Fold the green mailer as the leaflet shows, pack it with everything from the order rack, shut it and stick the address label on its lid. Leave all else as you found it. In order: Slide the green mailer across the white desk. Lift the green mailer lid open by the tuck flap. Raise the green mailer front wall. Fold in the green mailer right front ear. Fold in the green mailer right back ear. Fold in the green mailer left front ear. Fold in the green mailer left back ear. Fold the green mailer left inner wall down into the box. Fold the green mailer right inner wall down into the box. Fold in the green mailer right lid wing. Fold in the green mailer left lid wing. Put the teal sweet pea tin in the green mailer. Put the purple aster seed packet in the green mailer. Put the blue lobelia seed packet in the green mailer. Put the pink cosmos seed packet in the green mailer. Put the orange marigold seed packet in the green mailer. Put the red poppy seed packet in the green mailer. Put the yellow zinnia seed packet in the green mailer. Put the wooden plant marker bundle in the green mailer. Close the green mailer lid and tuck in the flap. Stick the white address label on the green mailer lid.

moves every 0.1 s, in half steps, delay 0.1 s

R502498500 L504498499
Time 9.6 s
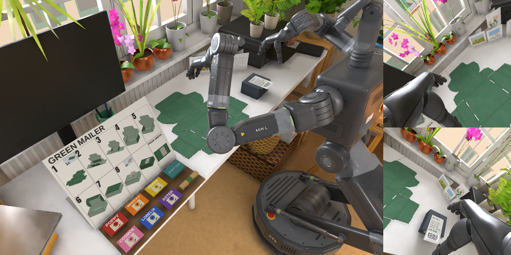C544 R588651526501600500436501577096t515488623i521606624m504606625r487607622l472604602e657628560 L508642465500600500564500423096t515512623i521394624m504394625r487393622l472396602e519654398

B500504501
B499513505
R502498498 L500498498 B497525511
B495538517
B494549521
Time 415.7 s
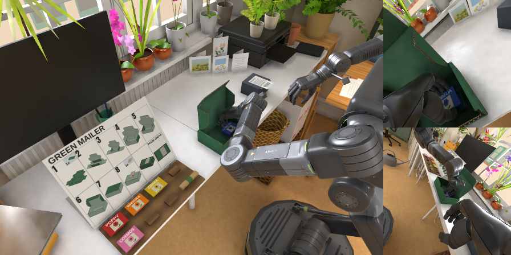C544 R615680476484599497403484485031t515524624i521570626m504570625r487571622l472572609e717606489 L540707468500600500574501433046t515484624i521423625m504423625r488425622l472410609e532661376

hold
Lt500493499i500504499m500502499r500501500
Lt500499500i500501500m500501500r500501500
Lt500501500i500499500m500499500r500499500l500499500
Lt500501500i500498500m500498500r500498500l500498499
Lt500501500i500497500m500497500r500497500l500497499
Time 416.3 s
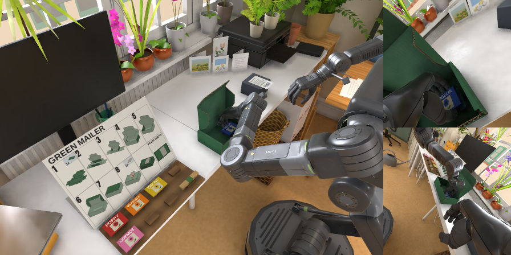C544 R615680476484599497403484485031t515524624i521570626m504570625r487571622l472572609e717606489 L540707468500600500574501433050t515487624i521422625m504422625r488424622l472410609e532661376

Lt500502500i500497500m500497500r500497500l500496499
Lt500503500i500496500m500496500r500496500
Lr500494500l500499499
Lt500501500l500501500
hold
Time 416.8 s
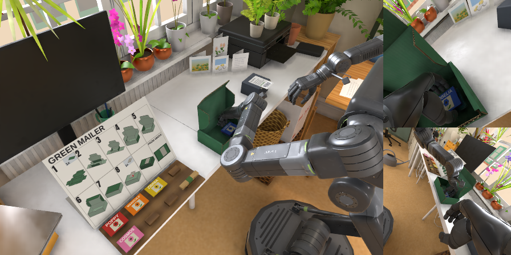C544 R615680476484599497403484485031t515524624i521570626m504570625r487571622l472572609e717606489 L540707468500600500574500433057t515489624i521417625m504417625r488417622l473410609e532661376

L500496498t500503500i500497500m500497500r500497500l499497499
L500494498l499497499
L500484498t500502500i500498500l499498500
L500468498l500501500
L503448493l500499500
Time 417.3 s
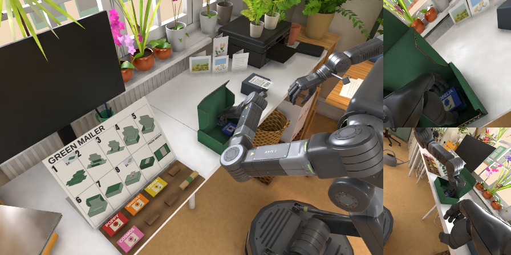C544 R614680476484599497403484485031t515524624i521570626m504570625r487571622l472572609e717606489 L540704468500600501574501433062t515492624i521415625m504415625r488414622l472411609e531661376

L509430482l500501500
L511430458t500501500m500499500r500499500
L502442427e466486455
L486466401i500499500l500499500
L468480392l500499500
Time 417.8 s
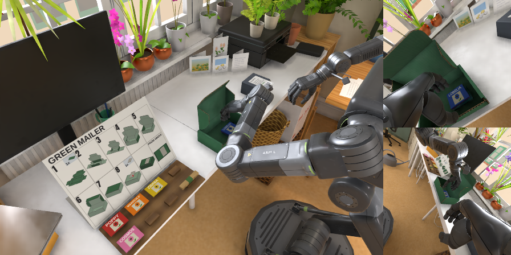C544 R615680477484599497403483485031t515524624i521570626m504570625r487571622l472572609e717606489 L541691456499600501574501433064t515492624i521414625m504414625r488413622l472411609e525658369

L456490394
L445494400498498498500e468482392
L435496403
L430496408498498498500
L428498410500498498500
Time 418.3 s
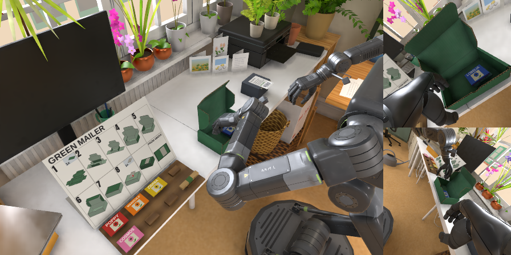C544 R615680476484599497403483485031t515524624i521570626m504570625r487571622l472572609e717605489 L528689432500600500575500434064t515493624i521414625m504414625r488413622l472411609e518654343

L429498412
L429500412500498500500e496452391
L424500411
L425500413
L423500413
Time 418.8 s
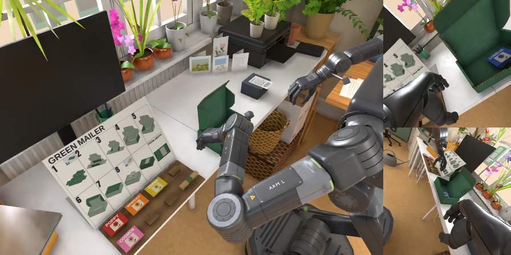C544 R614679476484599498403483485031t515524624i521570626m504570625r487571622l472572609e717605489 L511689412500600500576500435064t515493624i521414625m504414625r488413622l472411609e518643317

L423500415
L421500416
L422502418
L422504418
L421506416
